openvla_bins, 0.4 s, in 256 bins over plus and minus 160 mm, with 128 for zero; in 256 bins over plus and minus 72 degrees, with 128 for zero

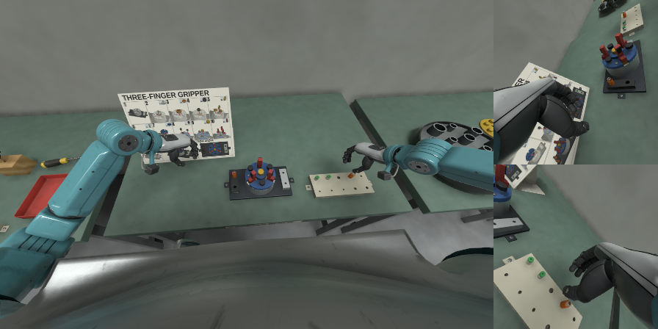R 392 2 615, 0 53 85, -29 -81 50, 30, tips 15 25 124, 24 69 125, 6 69 126. L -207 -19 576, 0 52 85, -65 65 -40, 30, tips 15 -24 124, 24 -70 125, 6 -69 125. Base. Camera 652, 0 -53 -85

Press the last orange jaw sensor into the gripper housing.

162 138 149 128 130 131 79 128 128 128 128 128 128 128 128 128 128 128 128 128 128 128 80 128 128 128 128 128 128 128 128 128 128 128 128
